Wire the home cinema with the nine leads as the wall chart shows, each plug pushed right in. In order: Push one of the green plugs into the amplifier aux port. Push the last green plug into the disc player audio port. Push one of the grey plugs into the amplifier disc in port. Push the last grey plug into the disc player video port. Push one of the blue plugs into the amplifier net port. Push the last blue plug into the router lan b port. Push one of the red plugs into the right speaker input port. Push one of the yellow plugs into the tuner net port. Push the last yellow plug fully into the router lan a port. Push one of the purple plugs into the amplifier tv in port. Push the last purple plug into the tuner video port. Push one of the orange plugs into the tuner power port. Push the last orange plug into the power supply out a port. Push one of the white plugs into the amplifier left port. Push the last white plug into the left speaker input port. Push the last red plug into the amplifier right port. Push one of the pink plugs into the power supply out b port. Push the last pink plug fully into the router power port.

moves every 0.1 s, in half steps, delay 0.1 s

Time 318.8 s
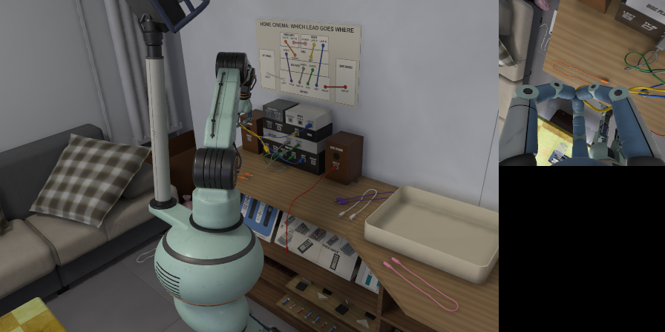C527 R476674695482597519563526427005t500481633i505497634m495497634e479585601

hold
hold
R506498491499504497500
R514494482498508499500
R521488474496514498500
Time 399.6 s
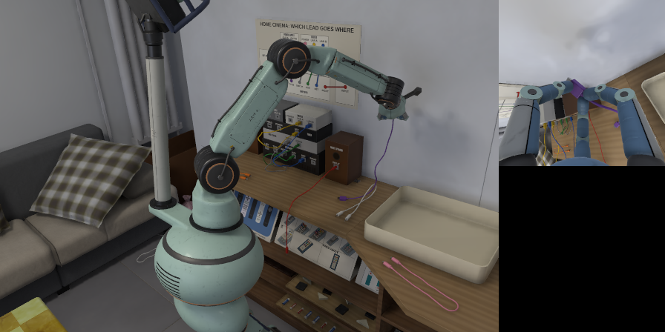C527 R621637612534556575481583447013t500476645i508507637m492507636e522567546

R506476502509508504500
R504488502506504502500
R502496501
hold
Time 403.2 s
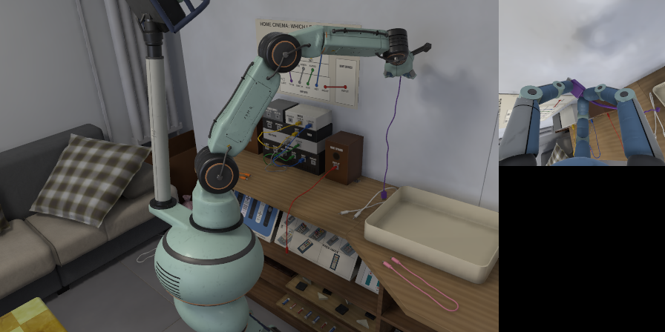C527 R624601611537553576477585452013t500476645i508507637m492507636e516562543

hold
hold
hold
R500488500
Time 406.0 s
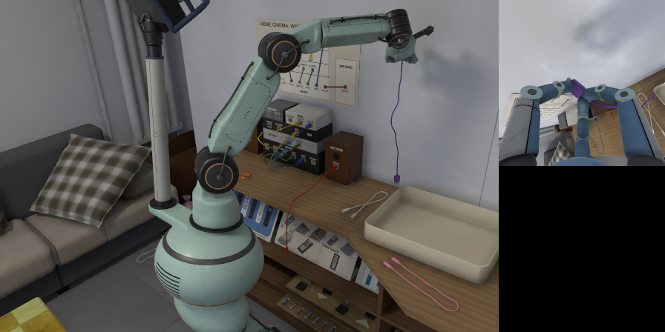C527 R624588610537553576477585452013t500476645i508507637m492507636e516562542

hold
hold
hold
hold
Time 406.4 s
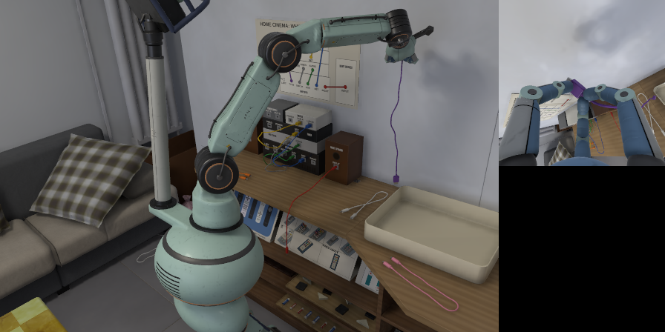C527 R624588610537553576477585452013t500476645i508507637m492507636e516562542

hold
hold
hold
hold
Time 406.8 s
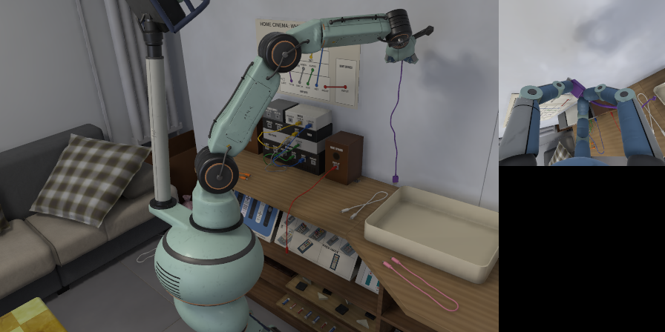C527 R624588610537553576477585452013t500476645i508507637m492507636e516562542

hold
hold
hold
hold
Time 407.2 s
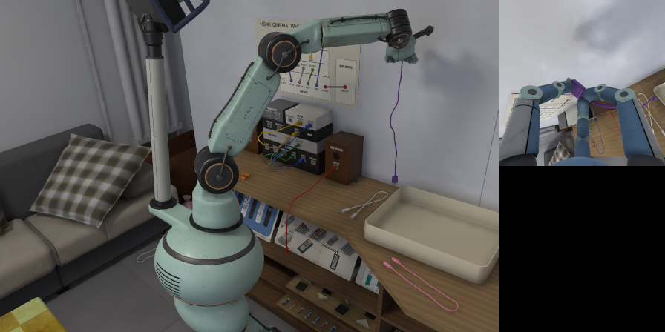C527 R624588610537553576477585452013t500476645i508507637m492507636e516562542

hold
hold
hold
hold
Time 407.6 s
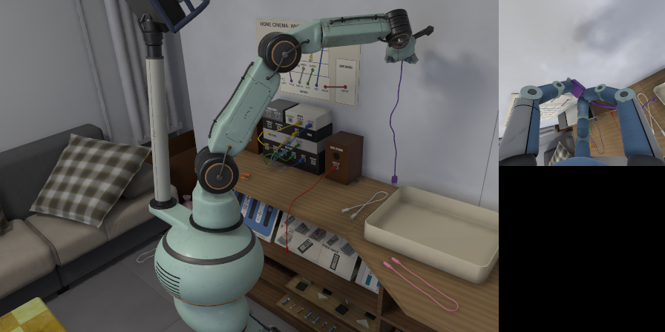C527 R624588610537553576477585452013t500476645i508507637m492507636e516562542

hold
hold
B499503500
B498508500
B497516500
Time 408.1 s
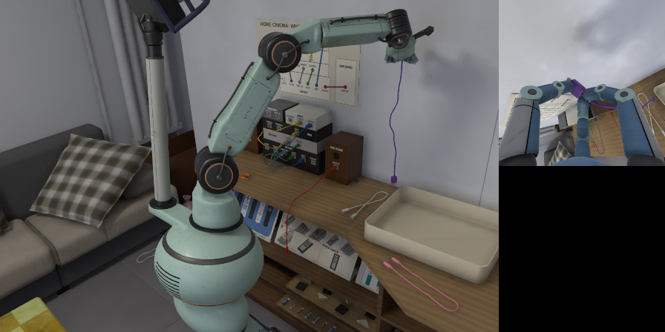C527 R623588610537553576477585452013t500476645i508507637m492507636e516562543

B495523500
B494528500
B493531500
B493532500
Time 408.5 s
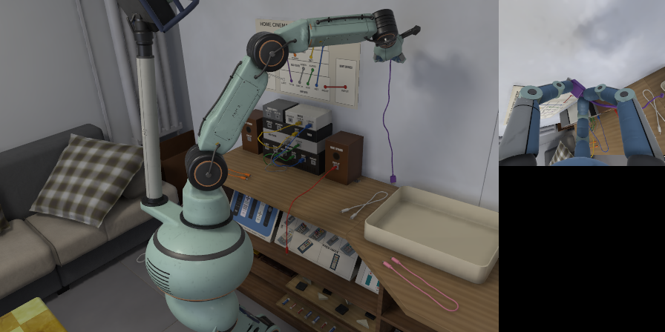C527 R614588616537553576477585452013t500476645i508507637m492507636e508562547

B493532500
B493531500
B494527501
B495521501
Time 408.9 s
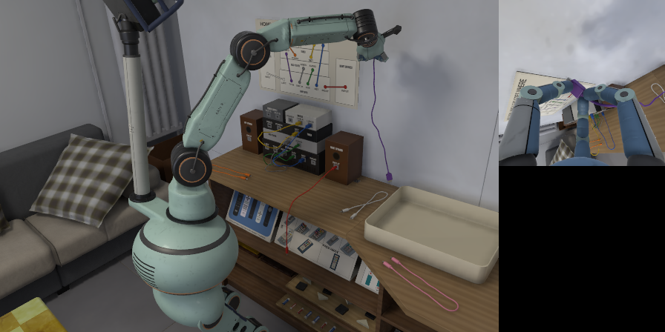C527 R602588623537553576477585452013t500476645i508507637m492507636e496562555

B497515500
B499508500
hold
hold
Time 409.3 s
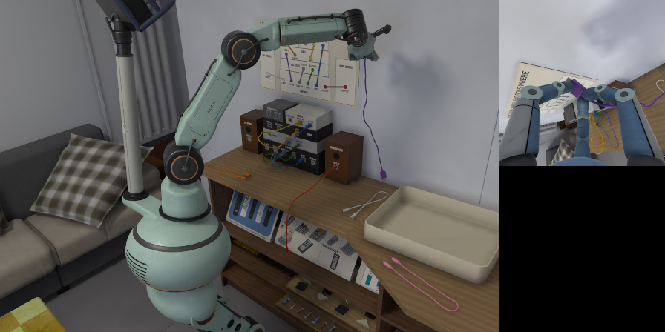C527 R597588627537553576477585452013t500476645i508507637m492507636e490562559

hold
hold
hold
hold
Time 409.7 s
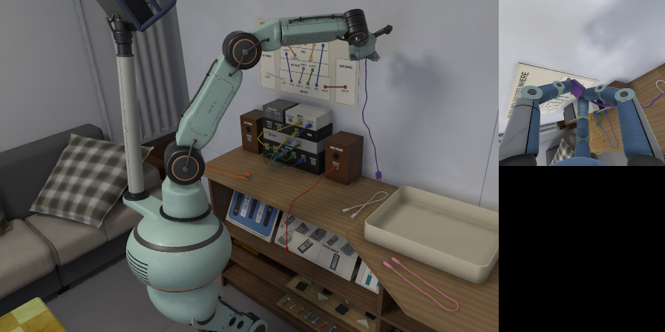C527 R597588626537553577477585452013t500476645i508507637m492507636e490562559

R501500498
hold
hold
hold
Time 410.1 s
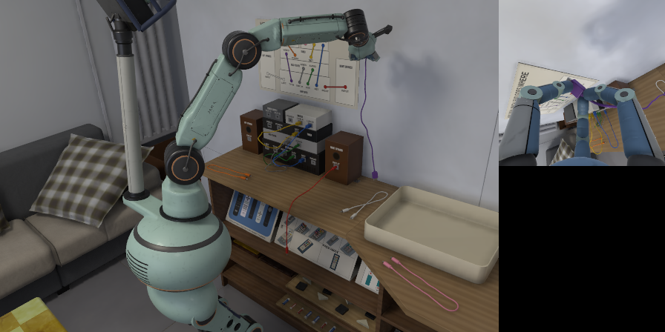C527 R597588626537553577477585452013t500476645i508507637m492507636e490562559

hold
hold
hold
hold
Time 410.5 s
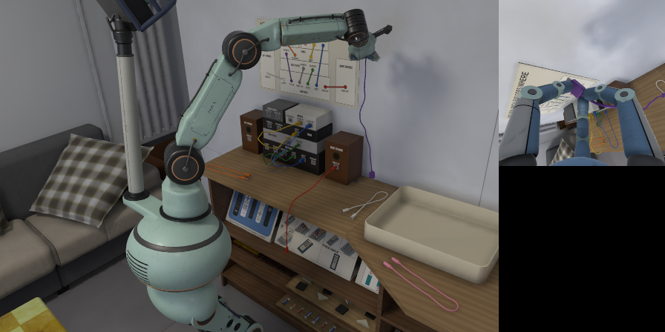C527 R597588626537553577477585452013t500476645i508507637m492507636e490562559

hold
hold
hold
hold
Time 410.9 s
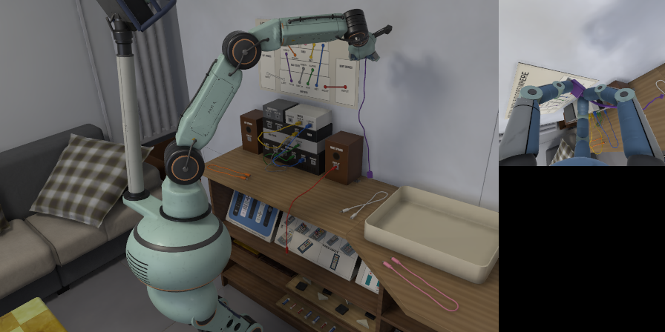C527 R597588626537553577477585452013t500476645i508507637m492507636e490562559

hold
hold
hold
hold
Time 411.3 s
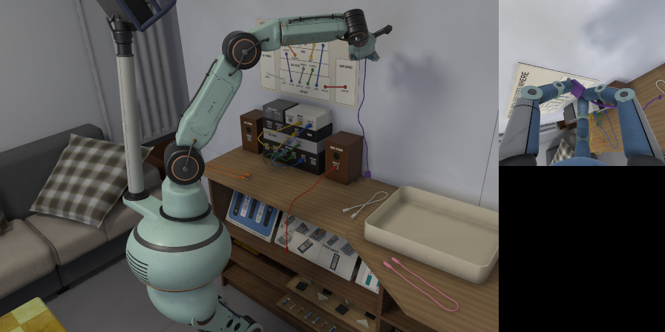C527 R597588626537553577477585452013t500476645i508507637m492507636e490562559

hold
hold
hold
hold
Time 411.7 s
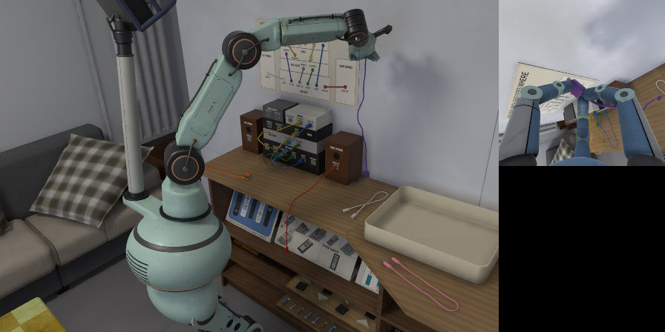C527 R597588626537553577477585452013t500476645i508507637m492507636e490562559

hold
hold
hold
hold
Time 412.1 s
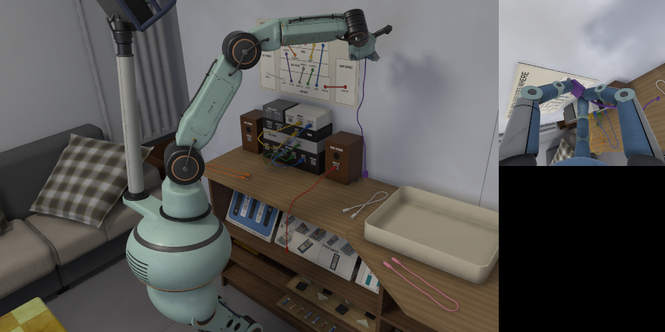C527 R597588626537553577477585452013t500476645i508507637m492507636e490562559

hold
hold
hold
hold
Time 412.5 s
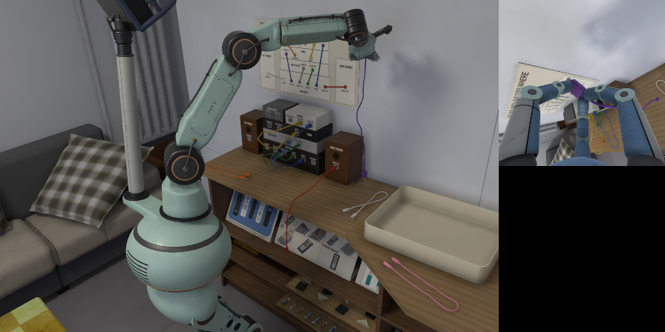C527 R597588626537553577477585452013t500476645i508507637m492507636e490562559

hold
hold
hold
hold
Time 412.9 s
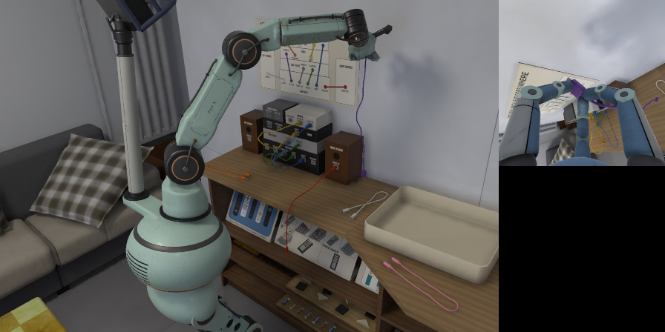C527 R597588626537553577477585452013t500476645i508507637m492507636e490562559

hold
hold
R490500494494496500500
R479502487489492500500
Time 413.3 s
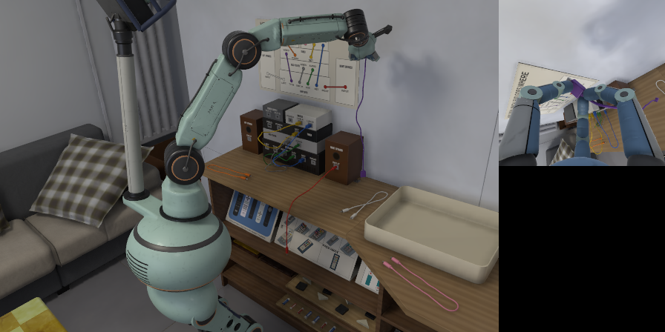C527 R596588626536554576478584451013t500476645i508507637m492507636e489562559

R468504483484488502500
R461506480478486502500
R452508474471482501500
R443508470468480504500
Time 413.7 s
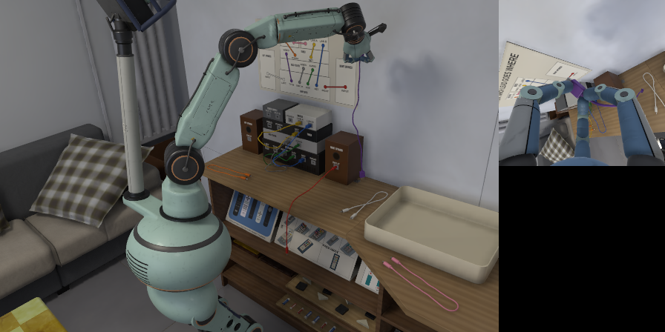C527 R589589622529564571482577439013t500476645i508507637m492507636e487560558

R434510467463478506500
R428512464458476509500
R421512466455474510500
R418512473456476512500
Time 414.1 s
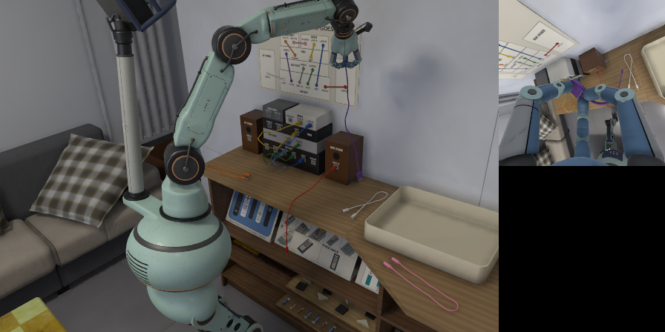C527 R574592614516582554491556418013t500476645i508507637m492507636e483558558

R413512486457480515500
R411512501460484514500
R411510518465488512500
R413506529470490509500
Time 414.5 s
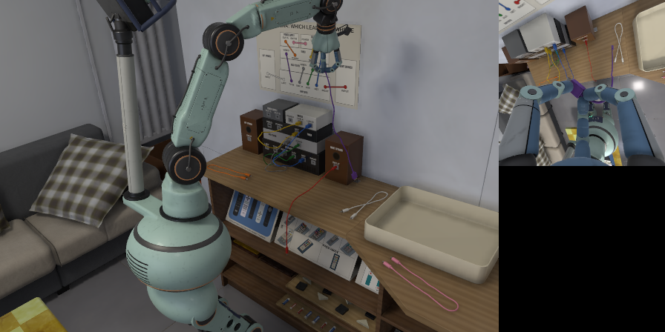C527 R553595612501596526500526404013t500476645i508507637m492507636e475555562

R417506540478494506500
R419506549483496504500
R422504554487494501500
R425502556489494500500
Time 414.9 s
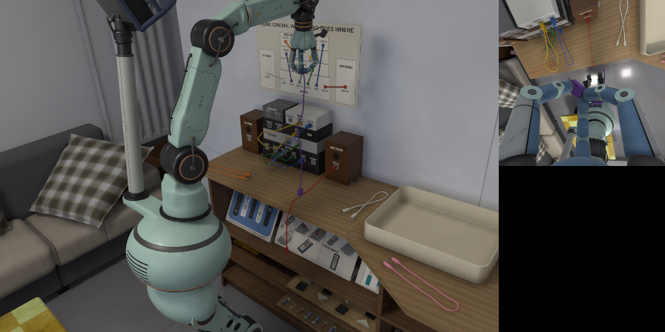C527 R535597622498599513504513401013t500476645i508507637m492507636e468553564

R428502555492494499500
R428502555494492500500
R430504556496490498500
R429504558498490499500
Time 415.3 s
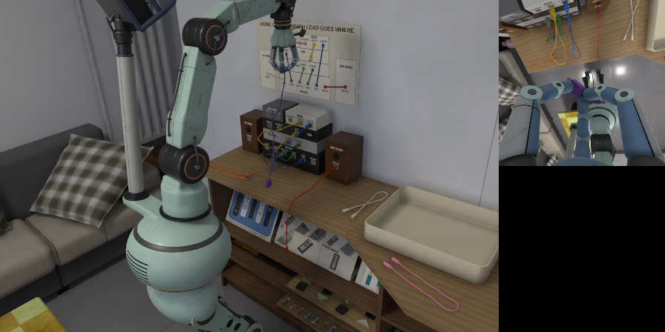C527 R522597632498600507508507401013t500476645i508507637m492507636e464552566

R431500558500490500500
R429498562502488501500
R429500562504488502500
R433500559504490502500
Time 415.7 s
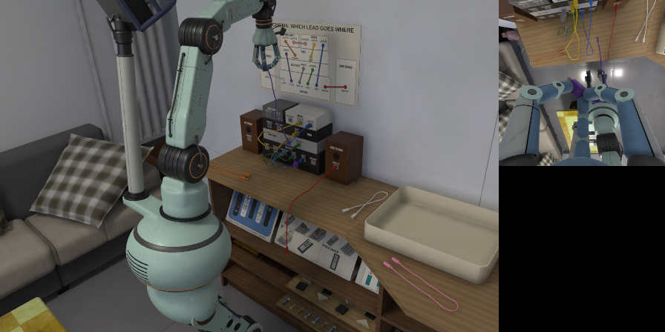C527 R506597645499600507517507402013t500476645i508507637m492507636e461552569

R434500557504490502500
R434500557506488502500
R430500560507488503500
R434500562509490504500
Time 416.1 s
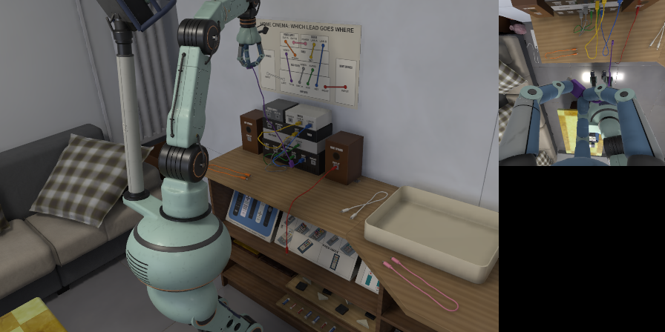C527 R490597660497599510526511404013t500476645i507507637m492507636e458554575

R438498563512490503500
R439500566514492503500
R444500568515492506500
R447502571519492508500
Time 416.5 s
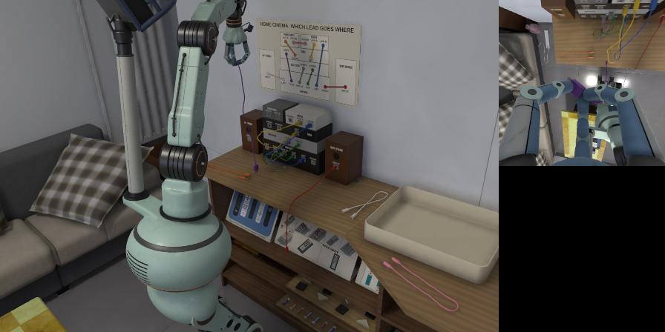C527 R478597672495598518531518407013t500476645i507507637m492507636e457555580

R453502574522492509500
R455500574524492510500
R458500578524494510500
R461500579526494511500
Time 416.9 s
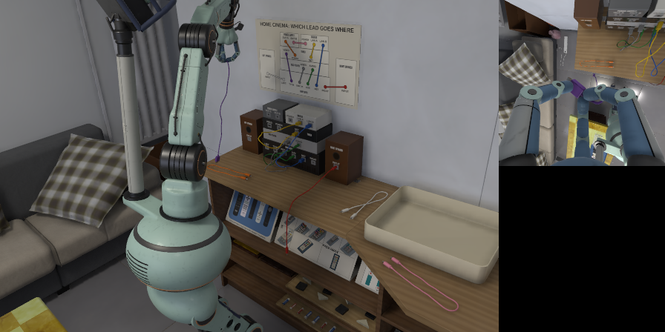C527 R467597689487594532535534413013t500476645i507507636m492507636e456558586

R462502582528496511500
R464502583528496511500
R469504580526498511500
R475504578526500511500
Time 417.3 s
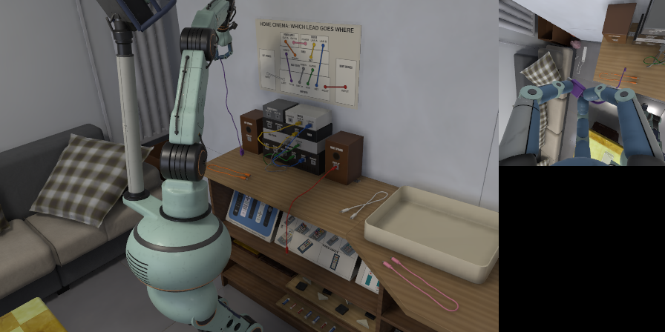C527 R459598707479585548534552422013t500476645i507507636m492507636e455562593

R479506573524500510500
R484504567524500510500
R487504559521502511500
R491504555519502508500
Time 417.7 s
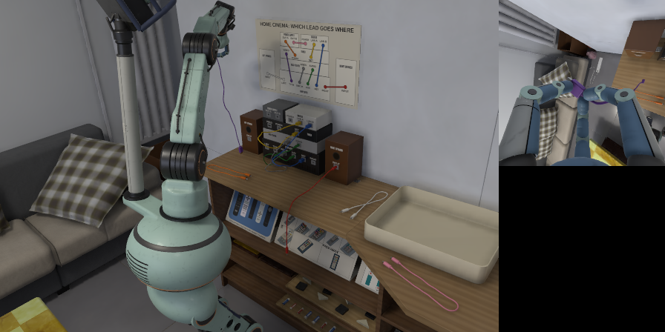C527 R454598723473574561530567432013t500476645i507507636m492507636e455568600

R493506549517502507500
R493506543515502506500
R495504533513502505500
R496504526511502505500
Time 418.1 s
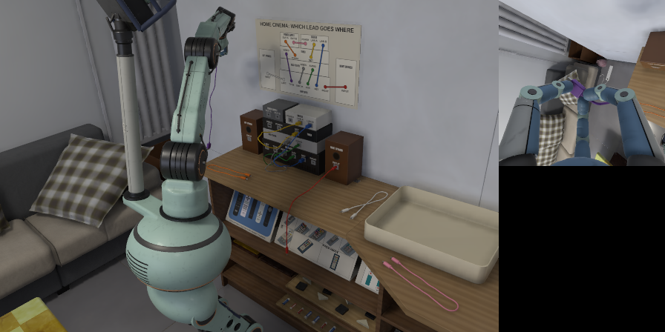C527 R452599733471566569526575439013t500476645i507507636m492507636e455572605

R497502523507502503500
R498502516506502502500
R499502508
R499500502
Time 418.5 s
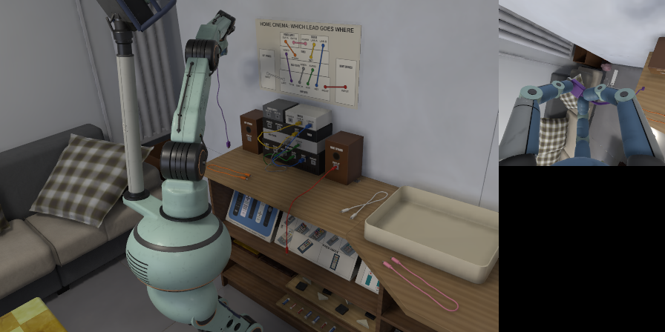C527 R451600738470562573523579443013t500476645i507507636m492507636e455574607

hold
hold
hold
hold
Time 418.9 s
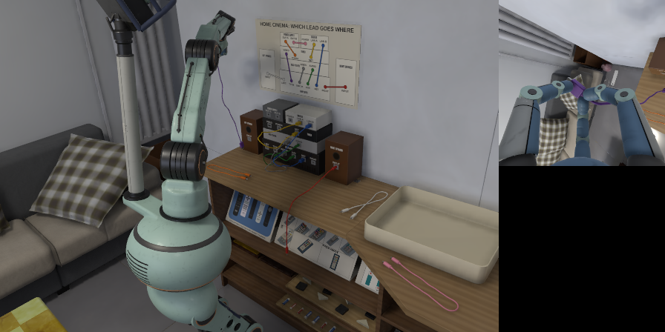C527 R451600738470562573523579443013t500476645i507507636m492507636e455574607

hold
hold
hold
hold
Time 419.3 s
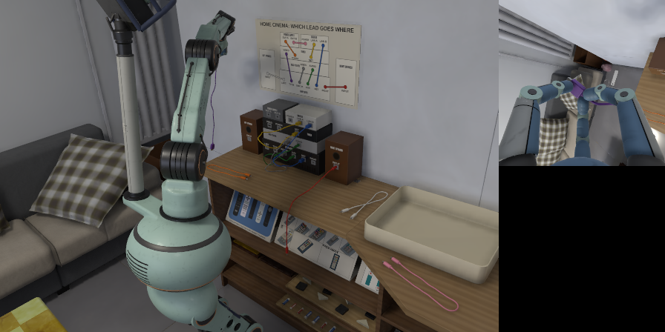C527 R451600738470562573523579443013t500476645i507507636m492507636e455574607

hold
hold
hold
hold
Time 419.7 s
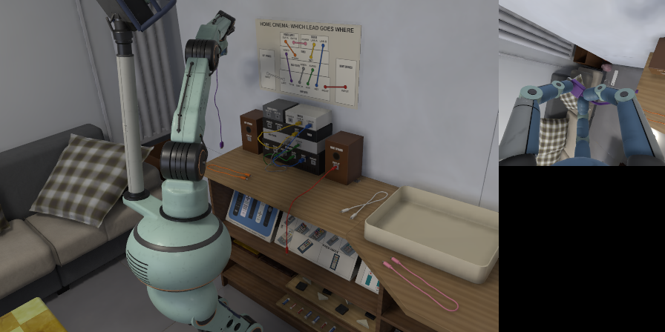C527 R451600738470562573523579443013t500476645i507507636m492507636e455574607

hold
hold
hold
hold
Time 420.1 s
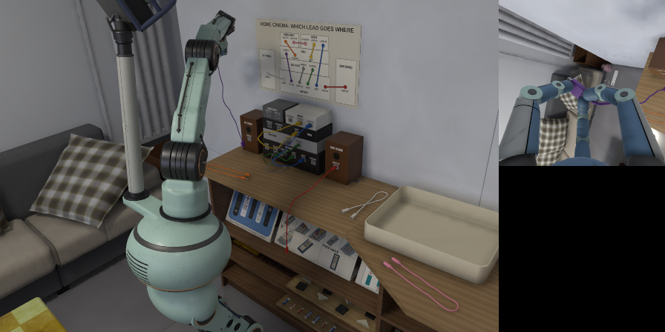C527 R451600738470562573523579443013t500476645i507507636m492507636e455574607

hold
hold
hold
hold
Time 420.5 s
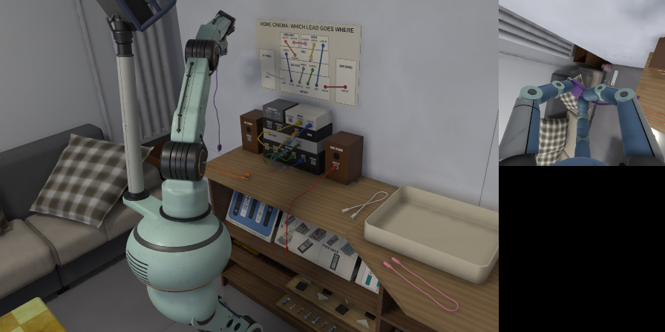C527 R451600738470562573523579443013t500476645i507507636m492507636e455574607

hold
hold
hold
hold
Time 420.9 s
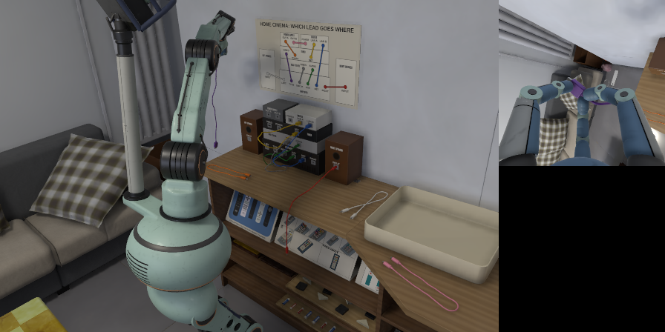C527 R451600738470562573523579443013t500476645i507507636m492507636e455574607

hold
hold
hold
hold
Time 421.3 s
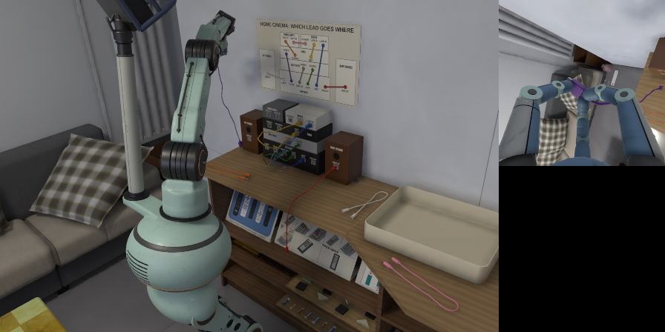C527 R451600738470562573523579443013t500476645i507507636m492507636e455574607

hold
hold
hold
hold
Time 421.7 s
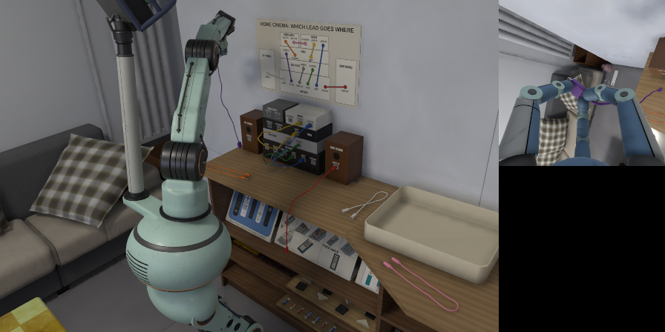C527 R451600738470562573523579443013t500476645i507507636m492507636e455574607

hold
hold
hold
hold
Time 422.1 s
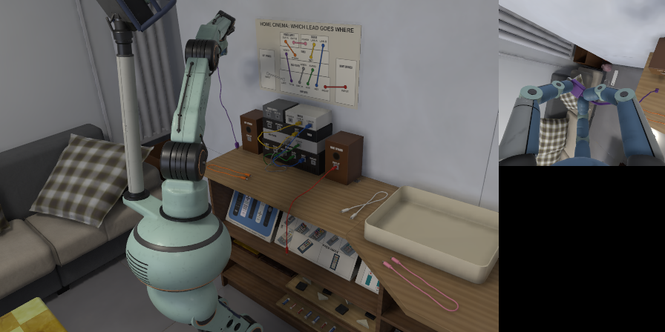C527 R451600738470562573523579443013t500476645i507507636m492507636e455574607

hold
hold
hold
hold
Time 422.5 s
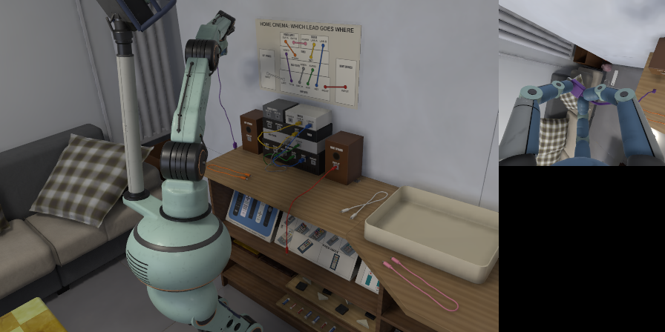C527 R451600738470562573523579443013t500476645i507507636m492507636e455574607

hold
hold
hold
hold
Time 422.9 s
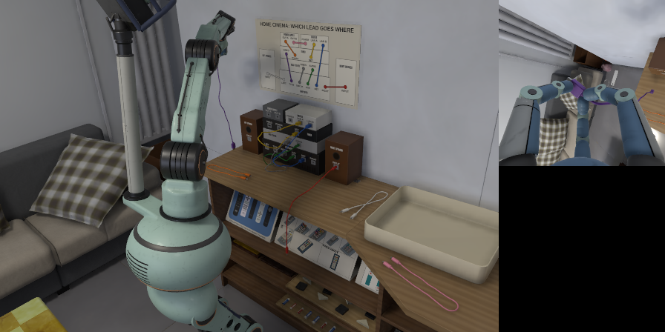C527 R451600738470562573523579443013t500476645i507507636m492507636e455574607

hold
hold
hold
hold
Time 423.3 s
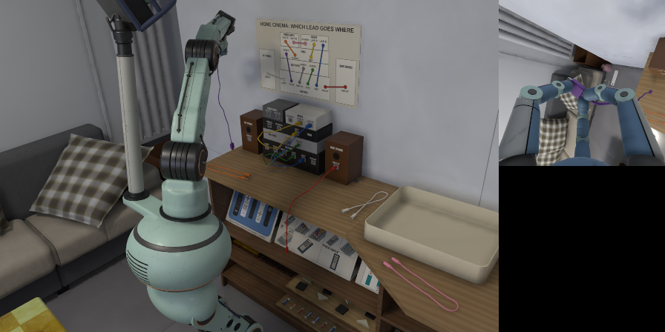C527 R451600738470562573523579443013t500476645i507507636m492507636e455574607

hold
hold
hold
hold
